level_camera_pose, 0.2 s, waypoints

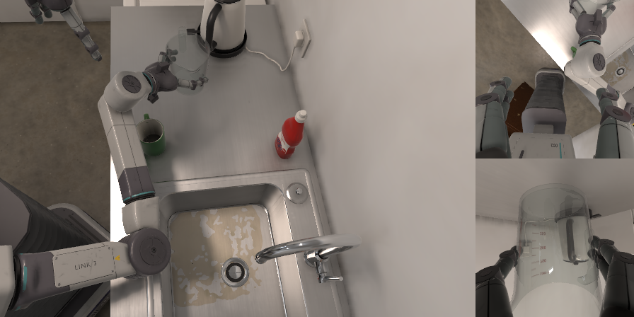R -53 792 616, 58 44 69, -77 0 64, 103, tips 0 -60 146, 12 59 147, -12 61 147. L -280 555 496, 0 100 0, 80 0 -60, 126, tips 0 75 145, 12 -74 147, -12 -74 147. Camera 945, 11 91 39, 99 -12 0
R487698404558544569423500564103t500500500i500500500m500500500 L430639374500600500580500440126t500500500i500500500m500500500

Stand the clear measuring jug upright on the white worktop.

R472698408555544570421500562088t500526501i500477501m500475500
